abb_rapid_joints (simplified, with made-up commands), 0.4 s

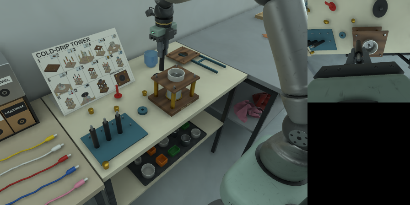R joints 0 29 2 82 -1 69 -3, 606 12 266, 0 0 -100, 8 -100 0, 21. Torso joints 519. Base. Camera 30 561 690, 57 -49 -66, -65 -76 1
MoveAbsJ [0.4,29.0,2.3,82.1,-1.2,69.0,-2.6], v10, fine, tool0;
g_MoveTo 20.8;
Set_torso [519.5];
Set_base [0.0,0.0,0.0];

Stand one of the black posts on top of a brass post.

MoveAbsJ [7.4,32.8,-1.3,75.1,0.8,72.3,-2.6], v300, fine, tool0;
g_MoveTo 9.5;
